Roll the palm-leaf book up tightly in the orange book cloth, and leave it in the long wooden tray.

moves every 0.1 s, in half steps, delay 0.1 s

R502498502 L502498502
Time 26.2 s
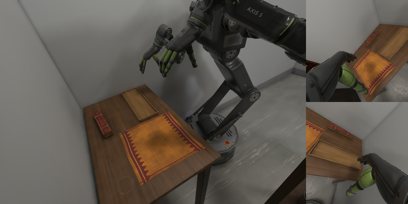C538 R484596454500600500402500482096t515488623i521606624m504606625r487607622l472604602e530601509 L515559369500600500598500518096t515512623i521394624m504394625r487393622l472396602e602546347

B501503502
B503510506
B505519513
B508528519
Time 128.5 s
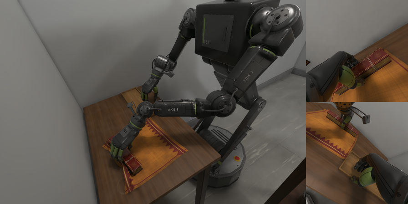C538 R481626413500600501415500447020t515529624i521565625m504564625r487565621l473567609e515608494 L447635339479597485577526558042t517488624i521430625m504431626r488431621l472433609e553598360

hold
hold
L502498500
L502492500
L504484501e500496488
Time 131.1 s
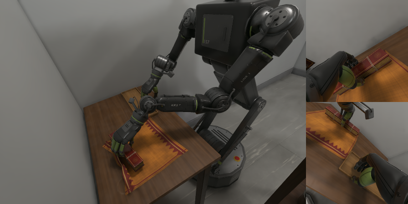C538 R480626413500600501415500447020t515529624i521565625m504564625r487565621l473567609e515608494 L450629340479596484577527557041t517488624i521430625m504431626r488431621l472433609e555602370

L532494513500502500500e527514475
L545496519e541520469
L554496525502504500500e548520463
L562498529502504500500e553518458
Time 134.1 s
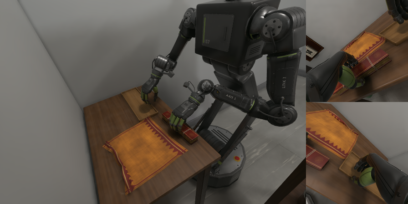C538 R481626413500600501415500447020t515529624i521565625m504564625r487565621l473567609e515608494 L511635371477596486584527547041t517487624i521431625m504431626r488431621l472433609e610614356

hold
hold
L502498500
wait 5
Lt500489499i500505499m500504499r500501500
L502498502t500499500i500501500m500501500r500501500
L504498503t500502500i500498500m500498500r500498500l500498500
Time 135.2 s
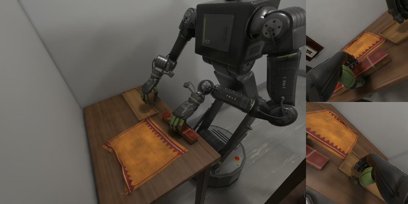C538 R481626413500600501415500447020t515529624i521565625m504564625r487565621l473567609e515608494 L511635371477596486584527547042t517488624i521430626m504431626r488431622l472433609e610614356

L505496503t500504500i500496500m500496500r500496500l500496500
Lt500508500i500487500m500486500r500489500l500485500
L502496502t499509499i500484499m500484499r500487500l500484501
L502492502t499502500i500489500m500489500r500488500l501488500
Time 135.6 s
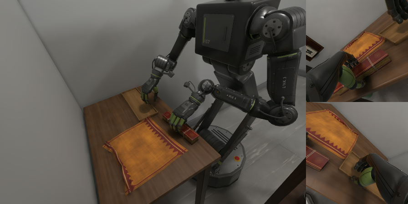C538 R481626413500600501415500447020t515529624i521565625m504564625r487565621l473567609e515608494 L512635371477596487584527547056t517494625i521422626m504422626r488424622l472424609e610614356

L502486500502500498500t499496500i500497500l501496500
L502478500505502495500t499494500l500497500
L500472500505502493500m500501500
L499470496506500491500
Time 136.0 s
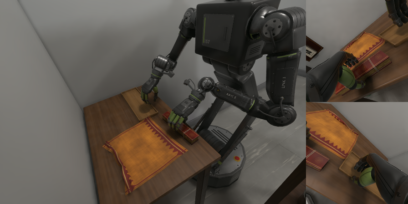C538 R481626413500600501415500447020t515529624i521565625m504564625r487565621l473567609e515608494 L512631371479597489585523547062t516492624i521415626m504415626r488415622l473414609e609614356

L499470494507500487500l500499500
L500474488507500487500
L501478486507500487500
L500484488504500491500
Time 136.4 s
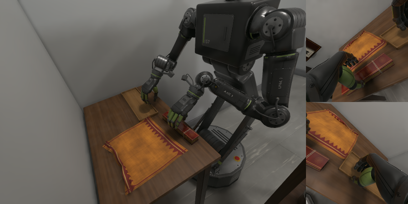C538 R481626413500600501415500447020t515529624i521565625m504564625r487565621l473567609e515608494 L512626369488599494587513548060t515491624i521415626m504416626r488415622l472413609e603614355

L502490492503500495500
hold
hold
hold
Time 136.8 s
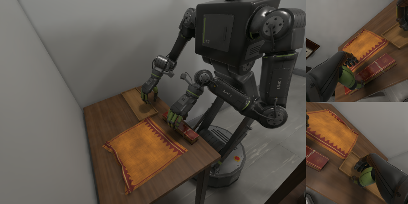C538 R481626413500600501415500447020t515529624i521565625m504564625r487565621l473567609e515608494 L512624368492600496587509548060t515491624i521415626m504416626r488415622l472413609e599614354

Le502504511
Le506512534
Le508518553
Le507516556
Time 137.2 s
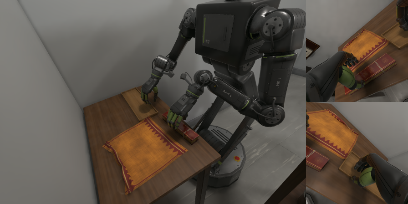C538 R481626413500600501415500447020t515529624i521565625m504564625r487565621l473567609e515608494 L512624368492600496587509548060t515491624i521415626m504416626r488415622l472413609e600615357

hold
hold
hold
R502498498t500493500i500507500m500507500r500507500l500507500 L500498498t500490501i500509500m500510500r500509500l500509500
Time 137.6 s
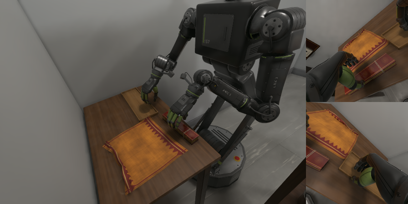C538 R481626413500600501415500447020t515529624i521565625m504564625r487565621l473567609e515608494 L512624368492600496587509548060t515491624i521415626m504416626r488415622l472413609e601617364

R501498496 L501496494t500487501i500511500m500512500r500512500l500511500
R500500492500498500500 L501496486500500498500t500488500i500512499m500511499r500512500l500510499
R497500485500496500500 L500496478503502496500t500496499i500502499m500501499l500506499
R496498477500494500500 L500496469503502495500t500498500i500503500m500502500l500503500
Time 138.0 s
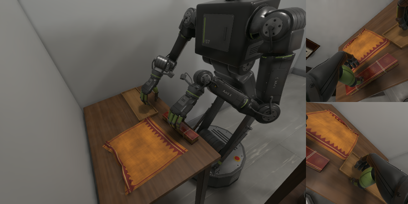C538 R480626411500600501416500446034t515523624i521571625m504571625r487572621l473574609e514608493 L512624366493600497587508548037t515479625i521427625m504427625r488426622l473424609e600617363

R496498471500492500500 L499498463503502495500t500497499i500502500m500502500
R494500466500492500500 L498498459503500495500t500491498i499506499m500505499
R493500462500492500500 L496498458501500496500t499500500i499500500m500501500
R492498458500490502500 L494498460500502498500i500499500
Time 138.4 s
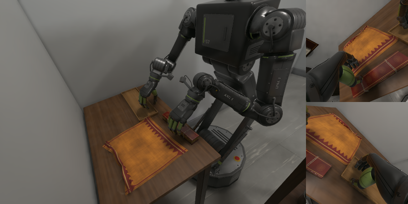C538 R479626404500600501419501442034t515522624i521572625m504571625r487572621l473574609e512608488 L511624357497600499588503547028t515474623i521430625m504430625r488428622l473426609e599615359

R492498456500490502500 L492500460502500498500
R497500455500492500500 L490502459t500502500
R499502455498492500500 L489506461500500498500
R498506457498492500500 L488514467
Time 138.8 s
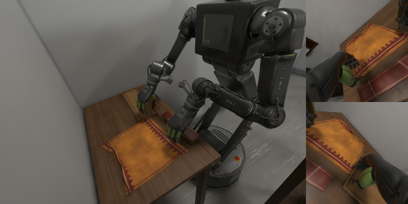C538 R477627394500600501423501436034t515522624i521572625m504571625r487572621l473574609e510607480 L509625348499600500588501547034t515478624i521428625m504429625r488428622l473426609e598614354

R496508458500494500500 L485520475
R496514467 L487522485
R497520475 L491520492
R497520483 L496518499
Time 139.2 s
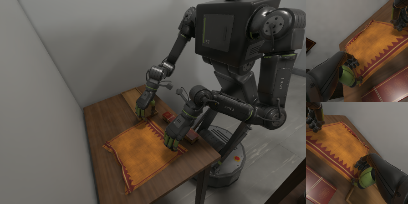C538 R476630385500600501426501433034t515522624i521572625m504571625r487572621l473574609e509606473 L506629343500600500588500547034t515478624i521428625m504429625r488428622l473426609e597613352

R498514489 L498514502
R498510498 L498508500
R500506500 L498504500
hold
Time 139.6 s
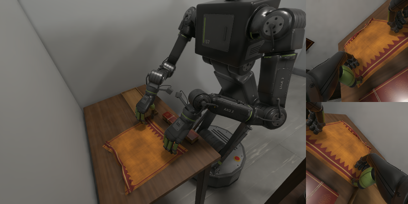C538 R475633383500600501425501433034t515522624i521572625m504571625r487572621l473574609e510606471 L505632342499600500588500547034t515478624i521428625m504429625r488428622l473426609e597613352

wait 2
R502500502 L502500502
R500504500 L502502502
R500508500498500502500 L502506502
R500508500 L502510502
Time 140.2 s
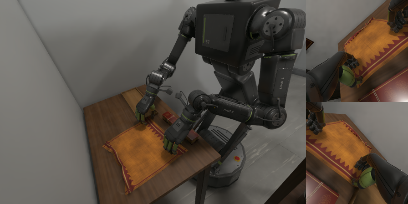C538 R475634383500600501425501433034t515522624i521572625m504571625r487572621l473574609e510606471 L505633343499600500588501547034t515478624i521428625m504429625r488428622l473426609e598613353

R500508500 L502510500
R500508500 L502508500
R500506500 L502506500
R500502500 L504504503
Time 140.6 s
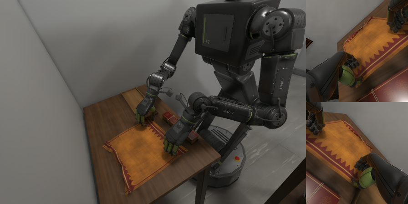C538 R475636382499600500425500433034t515522624i521572625m504571625r487572621l473574609e511607471 L505636342499600500588501547034t515478624i521428625m504429625r488428622l473426609e599613353

hold
hold
hold
R502500502
R502502502 L500500500
